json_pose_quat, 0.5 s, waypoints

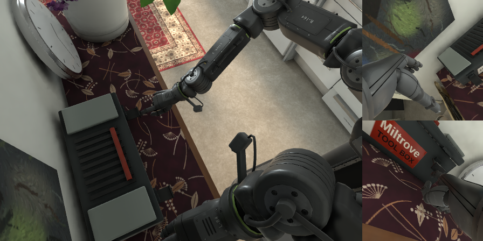R 496 -469 27, 25 -4 -97, 95 -17 26, 0, tips 26 70 74, 21 118 83, 4 34 53, -8 32 50, -18 32 46. L 563 -86 362, 0 0 -100, -100 0 0, 81, tips 13 10 103, 18 -89 104, 3 -90 105, -11 -90 102, -24 -88 86. Camera 596 -83 783, -19 -39 -90, -92 40 2
{"right": {"position": [0.496, -0.469, 0.027], "rotation": [0.097, 0.761, 0.636, 0.084], "gripper": 0.000, "thumb": [0.026, 0.070, 0.074], "index": [0.021, 0.118, 0.083], "middle": [0.004, 0.034, 0.053], "ring": [-0.008, 0.032, 0.050], "little": [-0.018, 0.032, 0.046]}, "left": {"position": [0.563, -0.086, 0.362], "rotation": [0.000, -0.707, 0.707, 0.001], "gripper": 0.081, "thumb": [0.013, 0.010, 0.103], "index": [0.018, -0.089, 0.104], "middle": [0.003, -0.090, 0.105], "ring": [-0.011, -0.090, 0.102], "little": [-0.024, -0.088, 0.086]}}

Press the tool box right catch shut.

{"right": {"position": [0.501, -0.468, 0.081], "rotation": [0.099, 0.760, 0.637, 0.085], "thumb": [0.025, 0.070, 0.074], "index": [0.024, 0.120, 0.083], "little": [-0.017, 0.031, 0.047]}, "left": {"position": [0.562, -0.085, 0.362]}}
